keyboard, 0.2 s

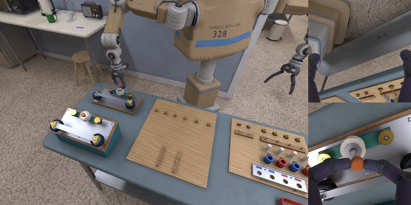R -211 679 807, 0 100 0, 73 0 -69, 14, tips 0 -20 130, 0 11 130. L 781 671 808, -19 97 -17, 66 0 -75, 126, tips 0 75 146, 0 -74 147. Base. Camera 1653, 0 71 70, 100 0 0

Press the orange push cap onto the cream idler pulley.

R> a6 f3 w6 x14
